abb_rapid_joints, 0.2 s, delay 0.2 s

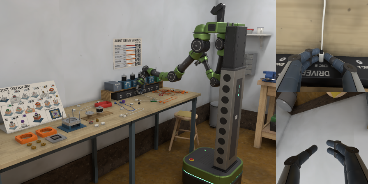R joints 23 3 138 -46 -80 -98, 492 -495 1092, 69 -41 -59, 34 91 -23, 23, tips 0 -20 145, 12 20 146, -12 20 146. L joints -2 35 64 -40 -91 -92, 707 268 854, 13 -1 -99, 5 100 0, 11, tips 0 14 144, 12 -14 146, -12 -16 146. Torso joints 599. Base. Camera -911 2062 1443, 66 -72 -24, -74 -67 0
T_ROB_R: MoveAbsJ [23.1,2.7,138.0,-45.6,-80.1,-97.5], vmax, fine, tool0;
T_ROB_R: g_MoveTo 23.3;
T_ROB_R: Set_thumb [0.0,-20.4,145.2];
T_ROB_R: Set_index [11.5,19.9,146.3];
T_ROB_R: Set_middle [-11.5,19.9,146.3];
T_ROB_L: MoveAbsJ [-2.1,35.5,64.0,-40.0,-90.8,-92.0], vmax, fine, tool0;
T_ROB_L: g_MoveTo 11.2;
T_ROB_L: Set_thumb [0.0,13.5,144.2];
T_ROB_L: Set_index [11.5,-13.9,145.9];
T_ROB_L: Set_middle [-11.5,-15.5,146.4];
Set_torso [599.1];
Set_base [0.0,0.0,0.0];

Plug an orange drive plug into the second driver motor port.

T_ROB_R: g_MoveTo 23.4;
T_ROB_R: Set_thumb [0.0,-20.7,145.3];
T_ROB_R: Set_index [11.5,20.2,146.4];
T_ROB_R: Set_middle [-11.5,20.2,146.4];
T_ROB_L: MoveAbsJ [-2.1,35.4,64.1,-40.0,-90.8,-92.0], vmax, fine, tool0;
T_ROB_L: g_MoveTo 24.5;
T_ROB_L: Set_thumb [0.0,21.9,145.4];
T_ROB_L: Set_index [11.5,-20.7,146.7];
T_ROB_L: Set_middle [-11.5,-20.5,146.4];
Set_base [-0.1,0.0,0.0];
